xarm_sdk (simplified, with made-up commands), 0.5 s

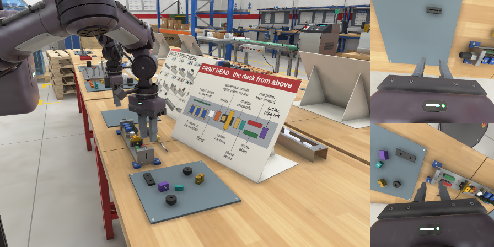R 432 -193 995, 0 0 -100, -46 89 1, 31. L 413 245 986, 0 0 -100, 0 -100 0, 36. Base. Camera 230 -995 1329, 35 87 -34, 93 -37 0
right.set_servo_cartesian([431.9, -193.0, 994.6, 179.7, 0.0, -152.7])
right.set_gripper_position(238)
left.set_servo_cartesian([412.9, 245.0, 986.4, 179.8, -0.1, 0.2])
left.set_gripper_position(275)
base.move(0.0, 0.0, 0.0)

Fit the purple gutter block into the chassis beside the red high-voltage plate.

right.set_servo_cartesian([426.4, -295.4, 984.6, 180.0, 0.0, -109.9])
left.set_servo_cartesian([412.9, 244.2, 986.5, 179.8, -0.1, 0.2])
base.move(0.0, -0.1, 0.0)
